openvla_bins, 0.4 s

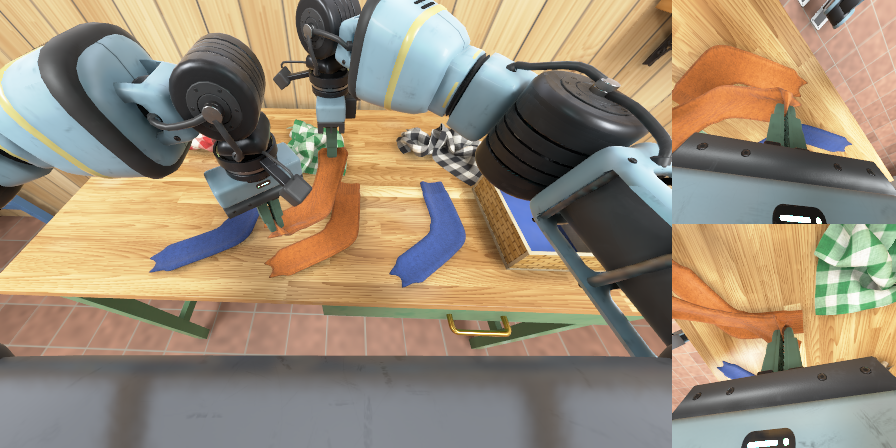R -9 -160 483, 0 58 82, -1 -81 58, 3. L -104 -4 377, 0 58 81, -82 46 -33, 3. Base. Head 0 55. Camera 1248, 0 -57 -82

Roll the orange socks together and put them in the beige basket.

128 128 128 128 128 128 0 128 128 128 128 128 128 0 127 109 128 128 128
